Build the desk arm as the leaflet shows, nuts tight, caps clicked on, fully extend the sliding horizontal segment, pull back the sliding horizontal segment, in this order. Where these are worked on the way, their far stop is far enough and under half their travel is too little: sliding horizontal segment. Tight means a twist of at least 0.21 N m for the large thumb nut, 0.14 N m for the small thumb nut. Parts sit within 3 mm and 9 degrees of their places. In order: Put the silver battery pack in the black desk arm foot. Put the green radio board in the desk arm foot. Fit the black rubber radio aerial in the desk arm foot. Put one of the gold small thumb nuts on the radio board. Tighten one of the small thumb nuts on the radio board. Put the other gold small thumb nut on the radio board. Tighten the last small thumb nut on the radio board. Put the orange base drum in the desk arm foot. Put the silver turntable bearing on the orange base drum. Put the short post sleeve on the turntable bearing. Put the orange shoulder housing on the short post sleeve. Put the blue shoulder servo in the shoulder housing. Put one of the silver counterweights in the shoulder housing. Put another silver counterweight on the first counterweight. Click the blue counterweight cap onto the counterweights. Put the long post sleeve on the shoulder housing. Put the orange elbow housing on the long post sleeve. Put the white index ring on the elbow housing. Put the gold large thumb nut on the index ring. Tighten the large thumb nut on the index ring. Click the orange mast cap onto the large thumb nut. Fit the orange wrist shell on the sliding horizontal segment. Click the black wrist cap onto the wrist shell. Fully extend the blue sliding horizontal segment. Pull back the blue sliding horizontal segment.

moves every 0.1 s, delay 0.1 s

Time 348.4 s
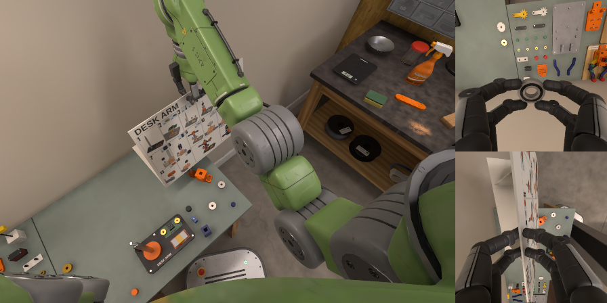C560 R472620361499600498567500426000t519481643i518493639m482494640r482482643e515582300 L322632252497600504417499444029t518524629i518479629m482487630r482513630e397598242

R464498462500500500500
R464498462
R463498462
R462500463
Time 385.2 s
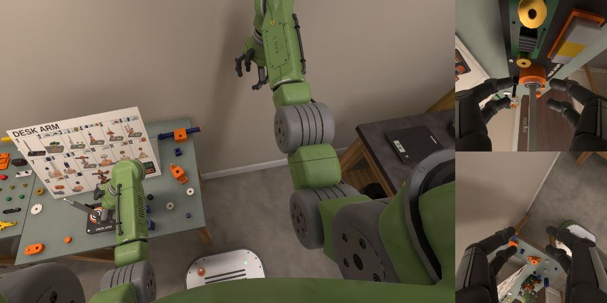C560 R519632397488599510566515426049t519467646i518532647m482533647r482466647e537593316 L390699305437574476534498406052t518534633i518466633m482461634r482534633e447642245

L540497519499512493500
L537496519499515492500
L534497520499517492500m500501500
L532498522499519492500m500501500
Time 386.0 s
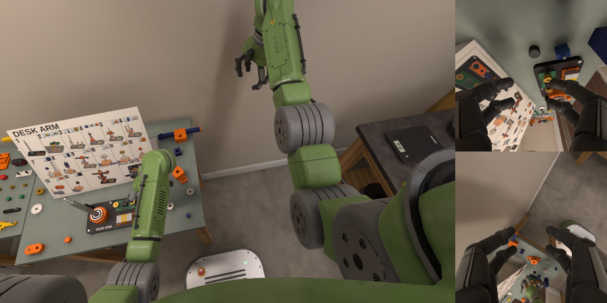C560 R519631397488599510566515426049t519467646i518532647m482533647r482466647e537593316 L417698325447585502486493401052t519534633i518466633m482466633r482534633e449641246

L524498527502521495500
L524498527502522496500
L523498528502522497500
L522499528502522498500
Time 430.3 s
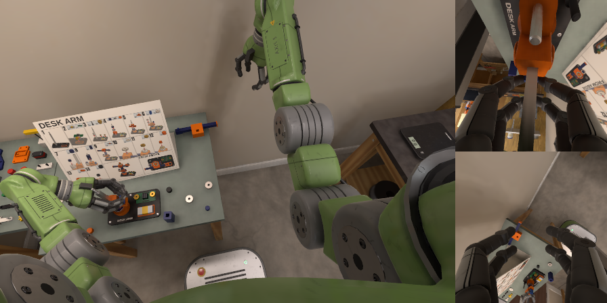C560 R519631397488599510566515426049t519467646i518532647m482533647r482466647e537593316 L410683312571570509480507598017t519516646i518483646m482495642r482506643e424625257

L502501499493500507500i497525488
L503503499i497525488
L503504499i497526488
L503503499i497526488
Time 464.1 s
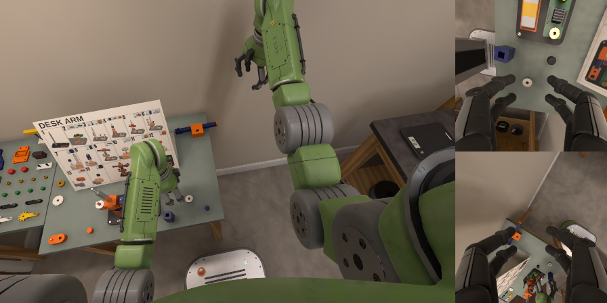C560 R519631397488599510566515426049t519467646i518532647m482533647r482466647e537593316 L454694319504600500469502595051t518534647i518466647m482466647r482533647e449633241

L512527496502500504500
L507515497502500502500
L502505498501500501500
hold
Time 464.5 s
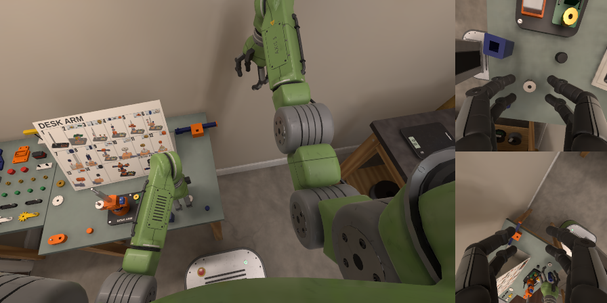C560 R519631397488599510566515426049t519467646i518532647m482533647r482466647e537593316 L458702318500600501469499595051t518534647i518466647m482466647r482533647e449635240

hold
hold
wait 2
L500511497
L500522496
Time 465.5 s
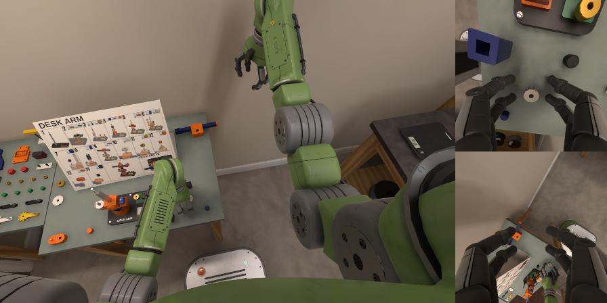C560 R519631397488599510566515426049t519467646i518532647m482533647r482466647e537593316 L458712317500600501468499595051t518534647i518466647m482466647r482533647e449638240

hold
Lr500501500
hold
Lr500501500
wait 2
L500500500t500495500i500505500m500505500r500495500
L499500500
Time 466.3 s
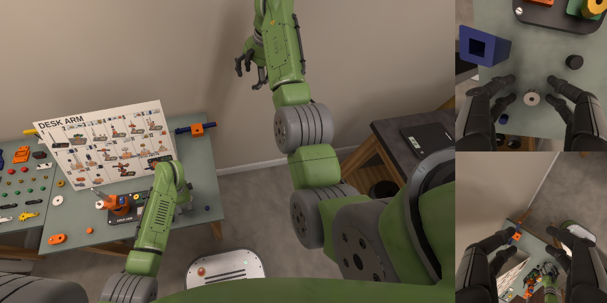C560 R519631397488599510566515426049t519467646i518532647m482533647r482466647e537593316 L458712317500600501468499595051t518534647i518466647m482466647r482534647e449638240

L499500500t500495500i500505500m500505500r500495500
Lt500495500i500505500m500505500r500495500
Lt500495500i500505500m500505500r500495500
Lt500495500i500505500m500505500r500495500
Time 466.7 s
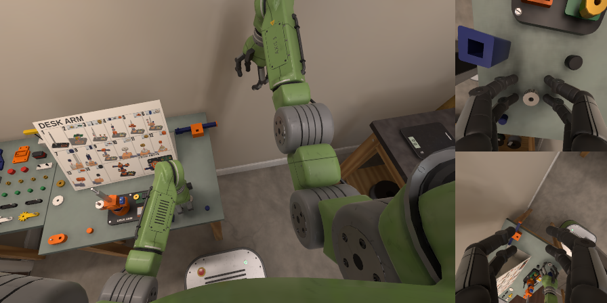C560 R519631397488599510566515426049t519467646i518532647m482533647r482466647e537593316 L458712317500600501468499595038t518526647i518472647m482472647r482528647e449638240

Lt500495500i500505500m500505500r500495500
Lt500495500i500505500m500505500r500495500
Lt500495500i500505500m500505500r500495500
Lt500495500i500505500m500505500r500495500
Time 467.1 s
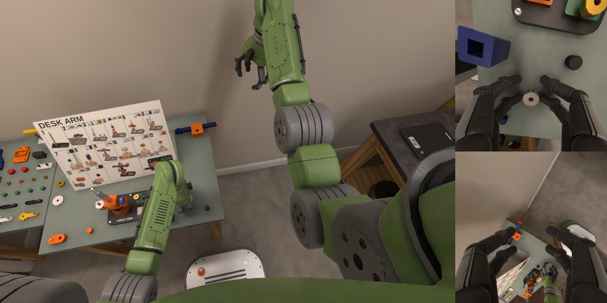C560 R519631397488599510566515426049t519467646i518532647m482533647r482466647e537593316 L458712317500600501468499595026t518520647i518478647m482478647r482522647e449638240

Lt500495500i500505500m500505500r500498500
Lt500495500i500505500m500500499r500500499
Lt500495500i500505500m500500499r500500499
Lt500495500i500505500
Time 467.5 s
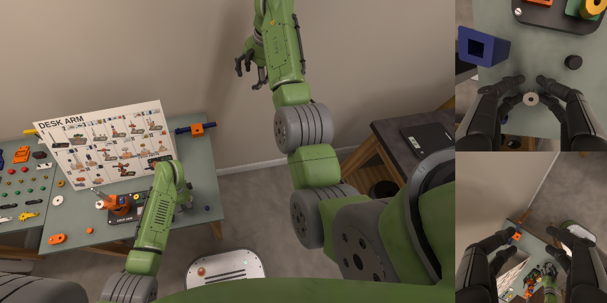C560 R519631397488599510566515426049t519467646i518532647m482533647r482466647e537593316 L458712317500600501469499595014t518514647i518484647m482479647r482522647e449638240

Lt500495500i500505500
Lt500495500i500505500m500499500r500501500
Lt500495500i500505500
Lt500496500i500505500
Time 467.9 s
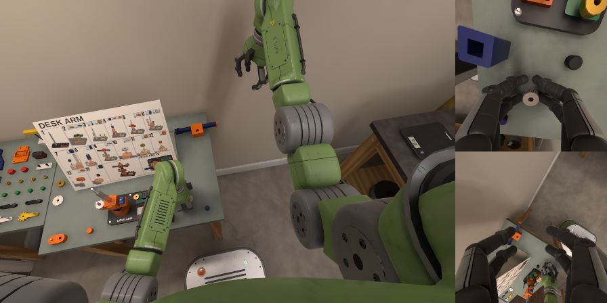C560 R519631397488599510566515426049t519467646i518532647m482533647r482466647e537593316 L458712317500600501468499595002t518507647i518489647m482478646r482523646e449638240

Li500505500
Li500502499m500501500r500499500
Lt500493497i500510496m500510498r500490498
Lt500488493i500517491m500518494r500482494
Lt500485492i500521489m500521492r500479492
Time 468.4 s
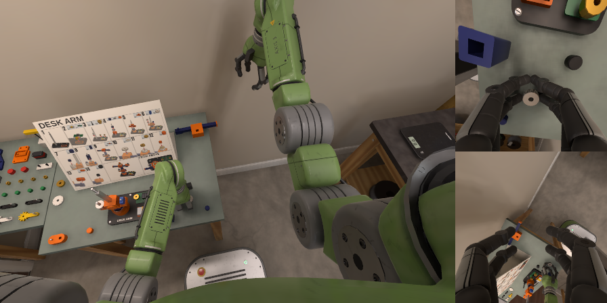C560 R519631397488599510566515426049t519467646i518532647m482533647r482466647e537593316 L458712317500600501468499595000t518504647i518492647m482480646r482521646e449638240

Li500521489
hold
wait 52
L504490496501499502500
L507479493503498503500
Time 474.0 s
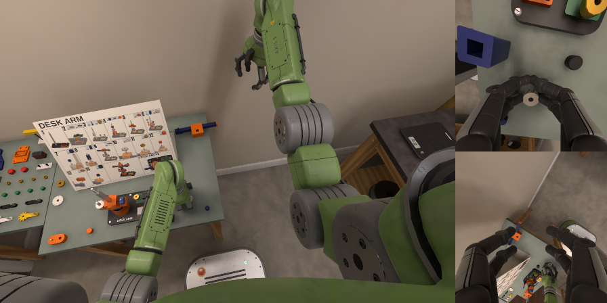C560 R519631397488599510566515426049t519467646i518532647m482533647r482466647e537593316 L458712317500600501468499595000t518503646i518493646m482480646r482520646e449638239

L501467494504497504500
L490461498503496503500
L478461507502495501500
L469465514500495499500
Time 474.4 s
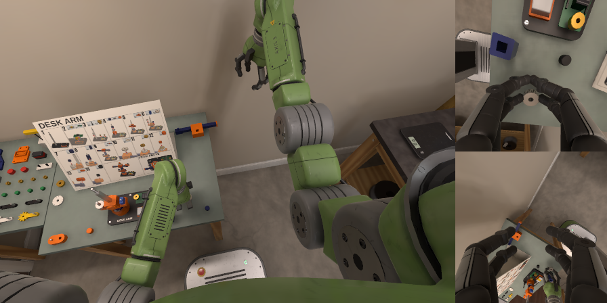C560 R519631397488599510566515426049t519467646i518532647m482533647r482466647e537593316 L456699316495600506464493593000t518503646i518493646m482480646r482520646e448635235

L463468519499495498500
L461470519499495497500
L460471518499496498500
L460471517499496498500
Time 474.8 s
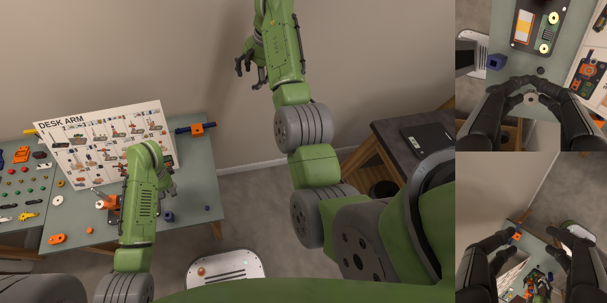C560 R519631397488599510566515426049t519467646i518532647m482533647r482466647e537593316 L441686323499600505458495590000t518503646i518493646m482480646r482520646e448631244

L461472517499496498500
L462473517499495498500
L463475520499494499500
L463478522500493499500
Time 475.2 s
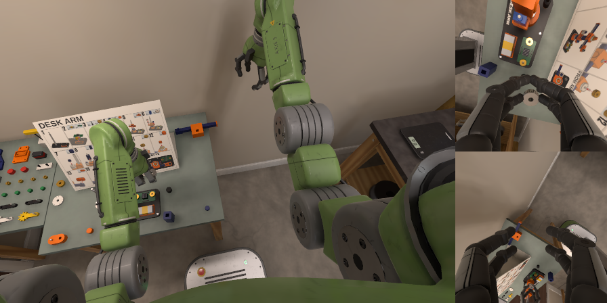C560 R519631397488599510566515426049t519467646i518532647m482533647r482466647e537593316 L426675331502600504452497588000t518503646i518493646m482480646r482520646e443626256

L464485524501490501500
L464494522501489503500
L461503507501492502500
L457508490501496500500
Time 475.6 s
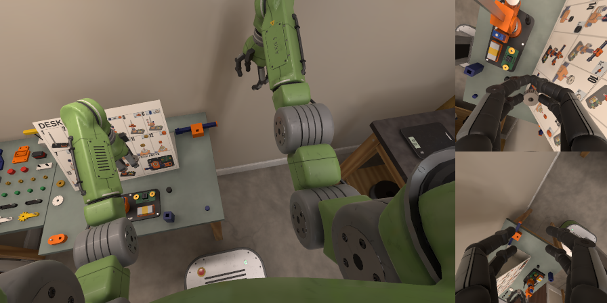C560 R519631396488599510566515426049t519467646i518532647m482533647r482466647e537593316 L410671340500600504441497580000t518503646i518493646m482480646r482520646e437623266

L456510476500499499500
L457509470500501499500
L459508468499503498500
L460508467499503498500
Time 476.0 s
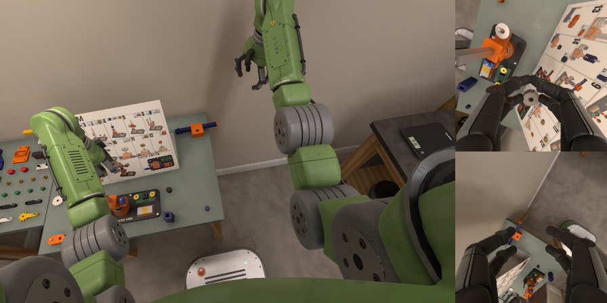C560 R519631396488599510566515426049t519467646i518532647m482533647r482466647e537593316 L392675331502600504440498580000t518503646i518493646m482480646r482520646e431624263

L464507467499503498500
L470508465498503499500
L484509462498503502500
L500511461498502504500
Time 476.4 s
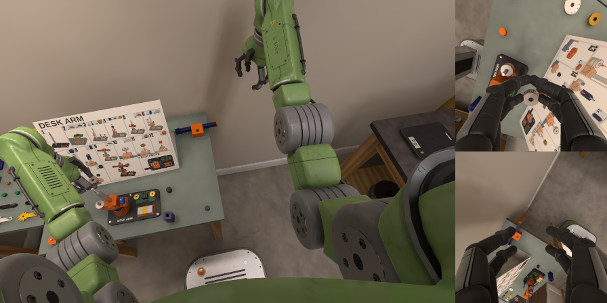C560 R519631396488599510566515426049t519467646i518532647m482533647r482466647e537593316 L379678317506600502444501583000t518503646i518493646m482480646r482520646e429624258

L514509467499501504500
L519506476500500504500
L514503488
L506502496499500501500
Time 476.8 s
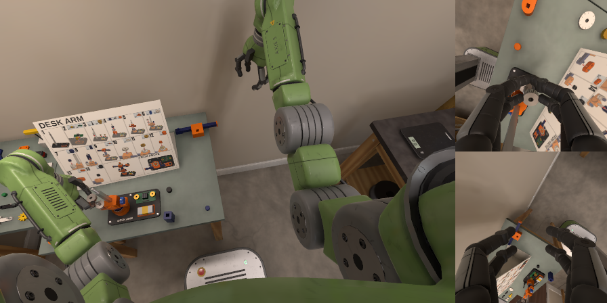C560 R519631397488599510566515426049t519467646i518532647m482533647r482466647e537593316 L383682305500600502445498583000t518503646i518493646m482480646r482520646e437628249

hold
hold
hold
hold
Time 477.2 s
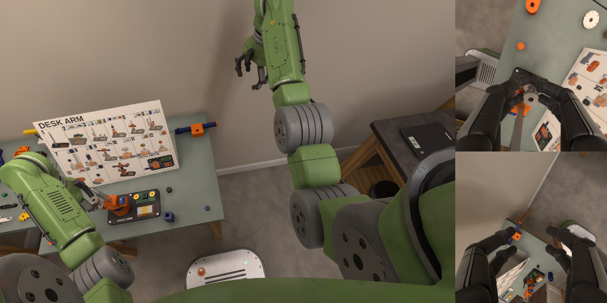C560 R519631397488599510566515426049t519467646i518532647m482533647r482466647e537593316 L384682305500600501445499583000t518503646i518493646m482480646r482520646e437628249

L501498498
hold
hold
hold
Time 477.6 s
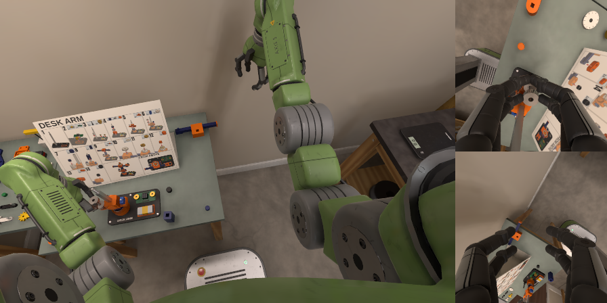C560 R519631397488599510566515426049t519467646i518532647m482533647r482466647e537593316 L383682305500600501445499583000t518503646i518493646m482480646r482520646e437628249

hold
hold
L501499499
L502499499
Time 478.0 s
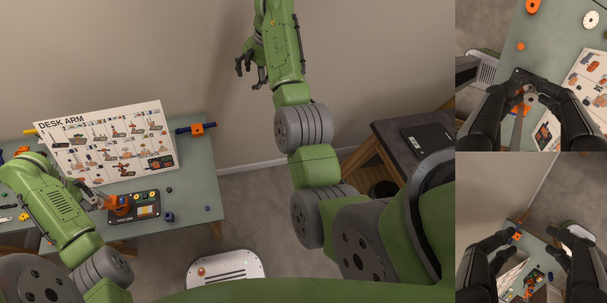C560 R519631397488599510566515426049t519467646i518532647m482533647r482466647e537593316 L384682305500600501445499583000t518503646i518493646m482480646r482520646e437628249

hold
hold
L501500500
hold
hold
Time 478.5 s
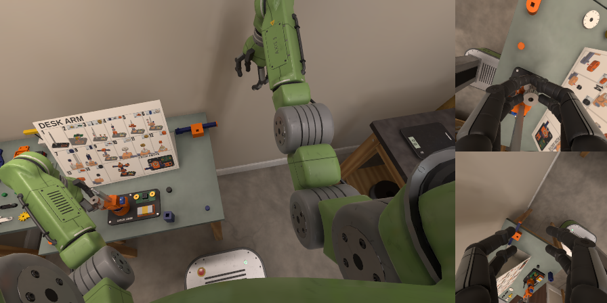C560 R519631397488599510566515426049t519467646i518532647m482533647r482466647e537593316 L384682305500600501445499583000t518503646i518493646m482480646r482520646e437628249

hold
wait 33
L500499498
L499500496
L499502495500500501500
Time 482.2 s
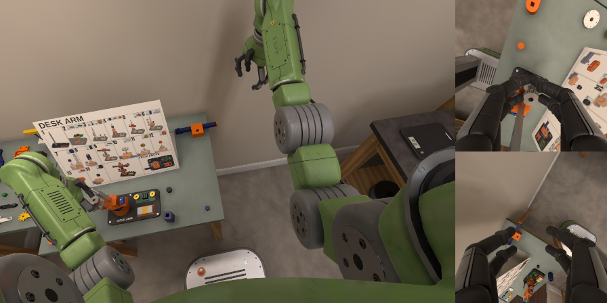C560 R519631397488599510566515426049t519467646i518532647m482533647r482466647e537593316 L384682305500600501445499583000t518503646i518493646m482480646r482520646e437628249

L499504496
L500504498
L500504499
L501505499
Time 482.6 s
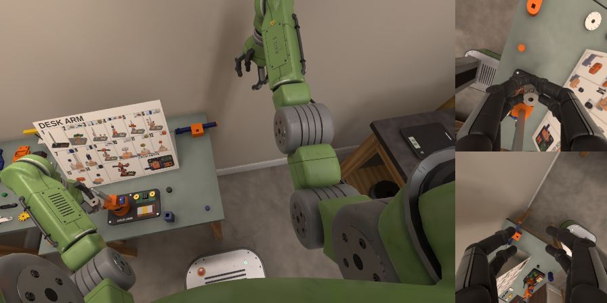C560 R519631397488599510566515426049t519467646i518532647m482533647r482466647e537593316 L383684304499600501445499583000t518503646i518493646m482480646r482520646e437628249

L500505499
L500507499
L500506499
L500505499
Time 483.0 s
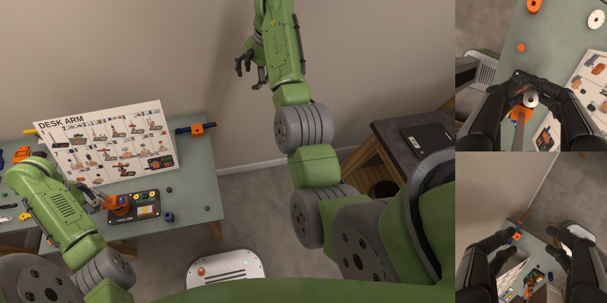C560 R519631397488599510566515426049t519467646i518532647m482533647r482466647e537593316 L383687304499600501445499583000t518503646i518493646m482480646r482520646e437629249

L499506498
L499506498
L499506499
L499505499
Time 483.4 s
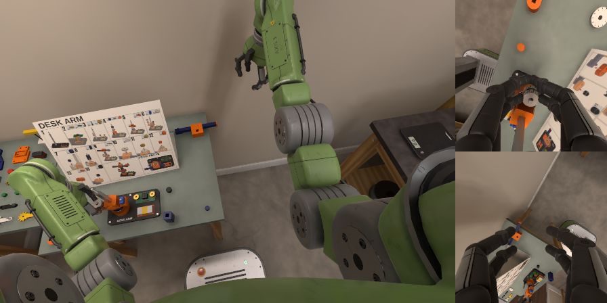C560 R519631397488599510566515426049t519467646i518532647m482533647r482466647e537593316 L383689304499600501445499583000t518503646i518493646m482480646r482520646e437630248

hold
hold
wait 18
L499500499t500490494i500517491m500517494r500483494
L500500499t500503499i500502497m500507498r500493498
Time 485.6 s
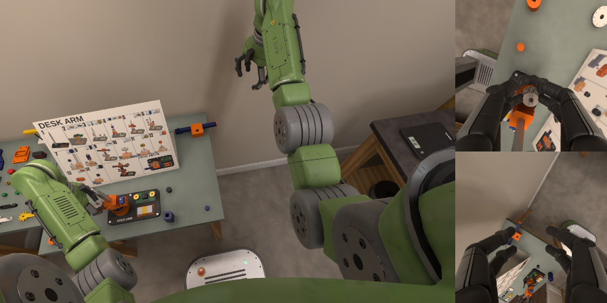C560 R519631397488599510566515426049t519467646i518532647m482533647r482466647e537593316 L383690304499600501445499583000t518503646i518493646m482480646r482520646e437630248

Lt500519500i500485500m500496500r500504500
Lt500523501i500479501m500492501r500508501
Lm500492501r500509501
Lr500506501
